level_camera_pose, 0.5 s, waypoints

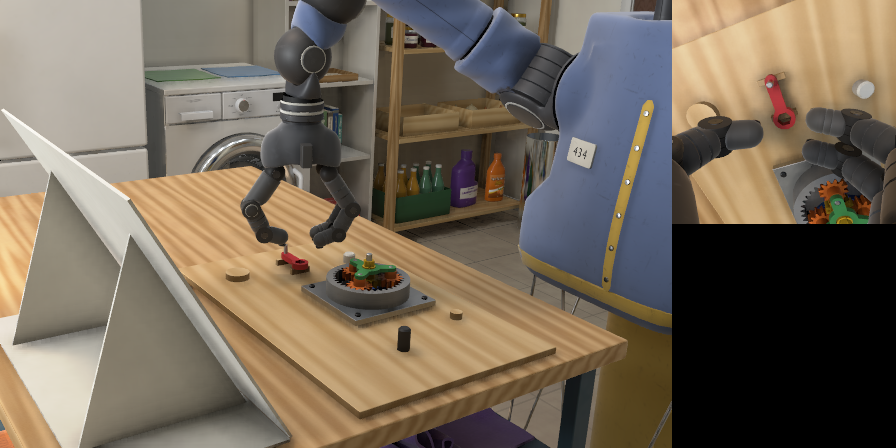R -40 395 1119, 0 100 0, 98 0 20, 33, tips 0 -29 159, 15 27 160, -15 27 161. Camera 450, 1 31 95, 100 -3 0
R490599530500600500598500520033t500500500i500500500m500500500

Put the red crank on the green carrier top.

R490606529500600500598500520034t500499500
